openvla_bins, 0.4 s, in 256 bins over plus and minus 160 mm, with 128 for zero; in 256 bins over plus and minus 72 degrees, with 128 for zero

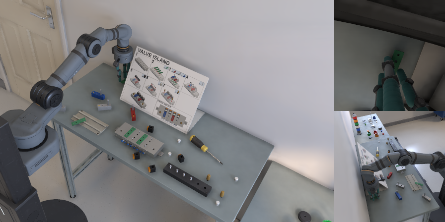R -241 -183 1875, -7 71 70, 92 -22 32, 30. Base. Camera 2087, 7 -72 -69

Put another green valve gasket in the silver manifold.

107 123 96 128 128 128 49 128 128 128
